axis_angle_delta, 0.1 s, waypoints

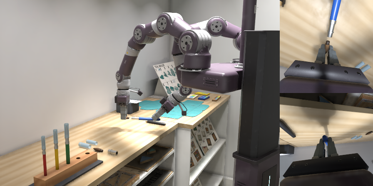R 393 93 946, 54 45 -71, -64 77 0, 14. L 522 202 941, 0 -1 -100, -65 76 0, 14. Base. Camera -739 1174 1396, 74 -64 -20, -65 -76 0

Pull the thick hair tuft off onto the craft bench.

right position: 0.0 0.0 0.0; rotation: -0.15 0.67 -0.73 0.4; gripper: 0.0
left position: -0.9 2.1 0.0; rotation: 0.72 -0.69 -0.13 0.3; gripper: 1.0
base: 0.1 0.0 0.0
